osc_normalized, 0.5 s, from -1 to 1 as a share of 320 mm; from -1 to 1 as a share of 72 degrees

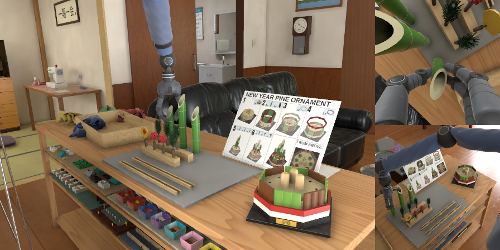R 900 139 142, 1 0 -100, -76 65 -1, 23, tips 0 -22 176, 15 24 178, -15 23 178. Camera -20 -967 476, 66 71 -25, 73 -69 -4

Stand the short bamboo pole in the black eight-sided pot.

[-0.007, -0.014, 0.403, 0.001, 0.002, 0.003, 0.90, 0.000, 0.000, 0.000, 0.000, 0.000, 0.000, 0.000, 0.000, 0.000]
